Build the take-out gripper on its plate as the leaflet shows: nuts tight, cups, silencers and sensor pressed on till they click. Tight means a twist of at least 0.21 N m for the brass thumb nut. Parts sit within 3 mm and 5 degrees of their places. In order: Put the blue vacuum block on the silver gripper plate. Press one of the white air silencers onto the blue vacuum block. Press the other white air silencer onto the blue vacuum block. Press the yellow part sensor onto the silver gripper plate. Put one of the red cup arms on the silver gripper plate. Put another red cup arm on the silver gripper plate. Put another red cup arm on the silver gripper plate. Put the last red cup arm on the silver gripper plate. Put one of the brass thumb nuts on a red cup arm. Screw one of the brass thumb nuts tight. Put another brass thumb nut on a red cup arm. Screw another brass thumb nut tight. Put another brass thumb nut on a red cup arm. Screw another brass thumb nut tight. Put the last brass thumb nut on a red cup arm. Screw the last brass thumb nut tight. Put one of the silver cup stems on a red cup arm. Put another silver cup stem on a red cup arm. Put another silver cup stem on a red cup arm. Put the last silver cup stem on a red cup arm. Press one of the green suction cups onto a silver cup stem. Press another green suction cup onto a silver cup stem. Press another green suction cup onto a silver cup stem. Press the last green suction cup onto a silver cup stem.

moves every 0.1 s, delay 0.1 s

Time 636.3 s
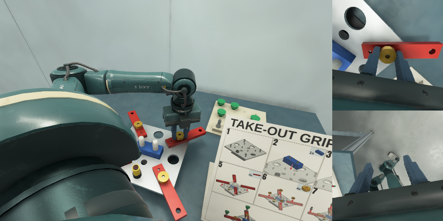C540 R621591195501600500495500400061e587540127 L512610347500600500600500499030e436555346 E550540

L500500500500554500500
L500500500500555500500
L500500500500555500500
L500500500500555500500
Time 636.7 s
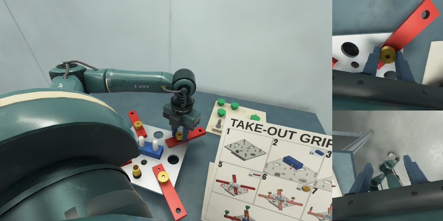C540 R621591195501600500495500400061e587540127 L512610346500600501566500425030e436554347 E550540

L500500500500555500500
L500500500500554500500
L500500500500555500500
L500500500500555500500
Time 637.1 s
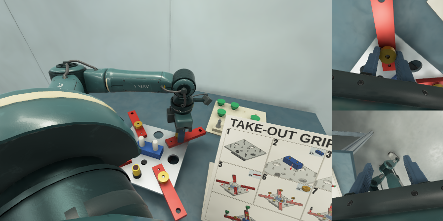C540 R621591195501600500495500400061e587540127 L512610346500600500489501401029e436553347 E550540

L500500500500555500500
L500500500500555500500
L500500500500554500500
L500500500500554500500
